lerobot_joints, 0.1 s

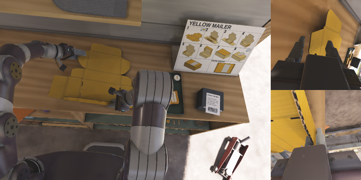R joints 1 33 24 113 75 38 16, 383 -64 63, 0 60 -80, -100 0 0, 7. L joints 9 59 12 67 69 41 -53, 654 144 74, 42 -55 -72, 3 -79 62, 56. Torso joints 740. Base. Camera 160 -134 844, 37 -6 -93, 5 -100 8
{"right_j1.pos": 1.5, "right_j2.pos": 32.8, "right_j3.pos": 24.2, "right_j4.pos": 112.8, "right_j5.pos": 75.5, "right_j6.pos": 38.0, "right_j7.pos": 16.2, "right_grip.pos": 8, "left_j1.pos": 8.8, "left_j2.pos": 58.7, "left_j3.pos": 12.1, "left_j4.pos": 67.1, "left_j5.pos": 68.6, "left_j6.pos": 40.8, "left_j7.pos": -52.5, "left_grip.pos": 60, "t1.pos": 739.6, "forward.pos": 0.0, "left.pos": 0.0, "turn_left.pos": 0.0}

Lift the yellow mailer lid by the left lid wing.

{"right_j1.pos": 1.6, "right_j2.pos": 33.0, "right_j3.pos": 24.2, "right_j4.pos": 112.7, "right_j5.pos": 75.3, "right_j6.pos": 38.3, "right_j7.pos": 16.3, "right_grip.pos": 7, "left_j1.pos": 7.4, "left_j2.pos": 60.3, "left_j3.pos": 11.8, "left_j4.pos": 65.6, "left_j5.pos": 69.4, "left_j6.pos": 39.8, "left_j7.pos": -51.3, "left_grip.pos": 33, "t1.pos": 739.7, "forward.pos": 0.0, "left.pos": 0.0, "turn_left.pos": 0.0}
